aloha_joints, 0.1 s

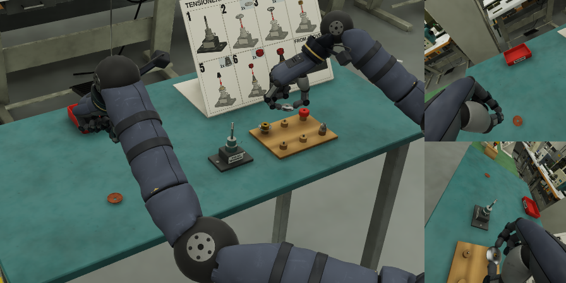R joints 73 19 -32 62 69 -92 -32, 671 -142 97, -1 2 -100, 50 86 2, 19, tips 16 20 107, 18 64 108, 6 44 68, -10 42 59, -22 40 54. L joints 89 31 -49 52 61 -82 16, 736 290 183, 1 -17 -98, -100 0 -1, 0, tips 15 -40 124, 17 -53 126, 6 -44 74, -10 -40 66, -21 -39 60. Torso joints 551. Base. Camera -95 804 852, 60 -56 -58, -67 -74 3
[1.560, 0.540, -0.849, 0.906, 1.070, -1.434, 0.285, 0.00, 0.015, -0.040, 0.124, 0.017, -0.053, 0.126, 0.006, -0.044, 0.074, -0.010, -0.040, 0.066, -0.021, -0.039, 0.060, 1.274, 0.337, -0.566, 1.083, 1.199, -1.605, -0.552, 0.19, 0.016, 0.020, 0.107, 0.018, 0.064, 0.108, 0.006, 0.044, 0.068, -0.010, 0.042, 0.059, -0.022, 0.040, 0.054, 0.551, 0.000, 0.000, 0.000]

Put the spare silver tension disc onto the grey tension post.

[1.560, 0.540, -0.849, 0.907, 1.071, -1.435, 0.286, 0.00, 0.015, -0.045, 0.122, 0.017, -0.047, 0.124, 0.006, -0.044, 0.073, -0.010, -0.040, 0.065, -0.021, -0.040, 0.059, 1.276, 0.332, -0.570, 1.102, 1.181, -1.598, -0.503, 0.16, 0.016, 0.022, 0.106, 0.018, 0.060, 0.107, 0.006, 0.044, 0.068, -0.010, 0.042, 0.059, -0.022, 0.040, 0.054, 0.551, 0.000, 0.000, 0.000]
